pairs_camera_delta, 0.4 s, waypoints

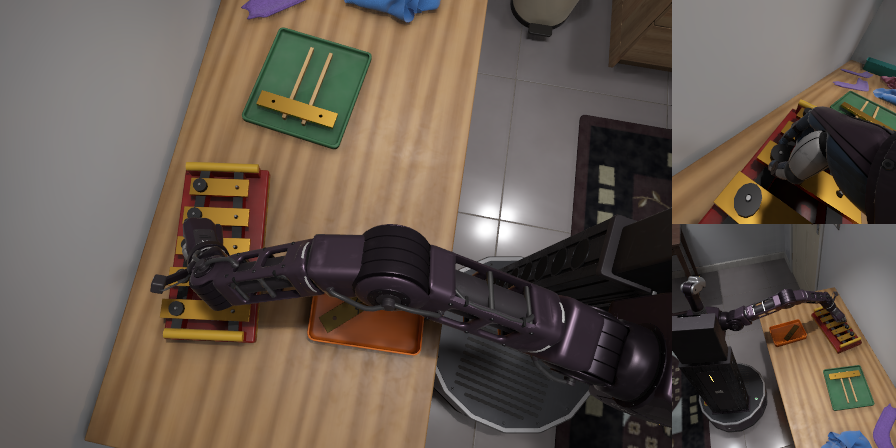R -270 38 827, -45 26 85, -10 -96 24, 14, tips 12 22 104, 13 59 106, 5 38 53, -8 36 47, -18 35 42. Base. Camera 892, -1 -25 -97

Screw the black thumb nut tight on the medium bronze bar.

position x=-1 y=-2 z=+1 rotation rx=+7.3 ry=+2.5 rz=-48.0 grip=+4 thumb thumb_x=+0 thumb_y=-3 thumb_z=+0 index index_x=+0 index_y=+2 index_z=-1 middle middle_x=+0 middle_y=+0 middle_z=+5 ring ring_x=+0 ring_y=+0 ring_z=+3 little little_x=+0 little_y=-1 little_z=+3 | base forward=+0 left=+0 turn_left=+0.0
